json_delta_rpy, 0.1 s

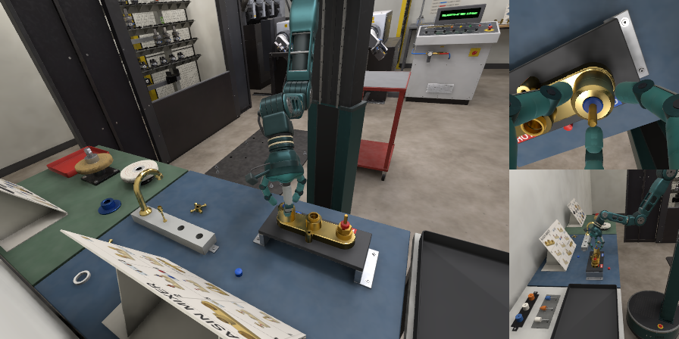R 477 279 134, 0 1 -100, -57 -82 0, 48, tips 0 -32 152, 27 16 153, -29 17 153. Base. Camera 820 645 568, -49 -69 -54, -77 63 -10

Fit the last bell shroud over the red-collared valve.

{"arm": {"position": {"x": 5.6, "y": -11.0, "z": 12.6}, "rotation": {"roll": 0.0, "pitch": -0.1, "yaw": -0.6}, "grip": 0.46, "thumb": {"thumb_x": 0.0, "thumb_y": -3.1, "thumb_z": 0.0}, "index": {"index_x": 2.4, "index_y": 1.5, "index_z": 0.0}, "middle": {"middle_x": -1.8, "middle_y": 1.0, "middle_z": 0.0}}}
